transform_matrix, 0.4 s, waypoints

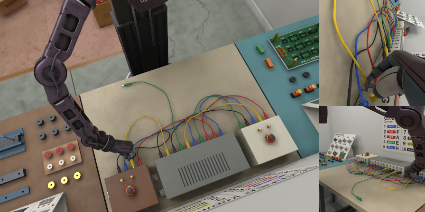R 513 -311 38, 61 -5 -79, 8 100 0, 0, tips 13 33 104, 14 47 105, 6 37 57, -8 34 51, -17 33 47. Base. Camera 696 -214 965, -34 11 -93, 41 91 -5
matrix: -0.786 0.084 0.612 0.513 0.066 0.996 -0.052 -0.311 -0.614 -0.001 -0.789 0.038; gripper: 0.000; thumb: 0.013 0.033 0.104; index: 0.014 0.047 0.105; middle: 0.006 0.037 0.057; ring: -0.008 0.034 0.051; little: -0.017 0.033 0.047
base: 0.000 0.000 0.000

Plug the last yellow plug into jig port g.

matrix: -0.786 0.085 0.613 0.524 0.067 0.996 -0.053 -0.311 -0.615 0.000 -0.789 0.040; thumb: 0.014 0.043 0.101; index: 0.016 0.037 0.101; middle: 0.006 0.037 0.054; ring: -0.008 0.034 0.049; little: -0.017 0.033 0.044
